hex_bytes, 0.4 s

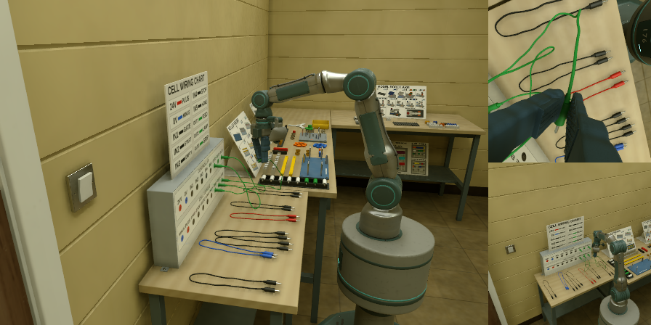R 81 502 1433, 2 99 -11, 63 -10 -77, 9. Base. Camera 716, 0 34 94, 100 0 0

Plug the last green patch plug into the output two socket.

5CB5FF7E198E7AFE24F3B800800800
